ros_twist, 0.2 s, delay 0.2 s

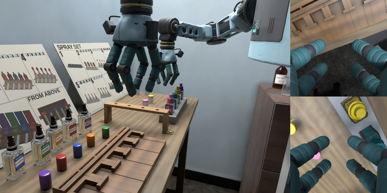R 372 -280 125, -1 0 -100, -70 71 0, 22, tips 19 -19 131, 19 19 131, -19 19 131, -19 -19 131. L 421 195 207, 0 0 -100, -57 -82 0, 32, tips 19 24 131, 19 -24 131, -19 -24 131, -19 24 131. Base. Camera 349 613 301, 11 -96 -27, -99 -13 4

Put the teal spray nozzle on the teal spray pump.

right_twist: {linear: {x: 0.054, y: 0.039, z: -0.010}, angular: {x: -0.03, y: -0.02, z: 1.89}}
right_gripper: {position: 0.022}
right_thumb: {thumb_x: 0.000, thumb_y: 0.000, thumb_z: 0.000}
right_index: {index_x: 0.000, index_y: 0.000, index_z: 0.000}
right_middle: {middle_x: 0.000, middle_y: 0.000, middle_z: 0.000}
right_ring: {ring_x: 0.000, ring_y: 0.000, ring_z: 0.000}
left_twist: {linear: {x: 0.000, y: 0.000, z: 0.000}, angular: {x: 0.00, y: 0.00, z: 0.00}}
left_gripper: {position: 0.032}
left_thumb: {thumb_x: 0.000, thumb_y: 0.000, thumb_z: 0.000}
left_index: {index_x: 0.000, index_y: 0.000, index_z: 0.000}
left_middle: {middle_x: 0.000, middle_y: 0.000, middle_z: 0.000}
left_ring: {ring_x: 0.000, ring_y: 0.000, ring_z: 0.000}
cmd_vel: {linear: {x: 0.000, y: 0.000}, angular: {z: 0.00}}
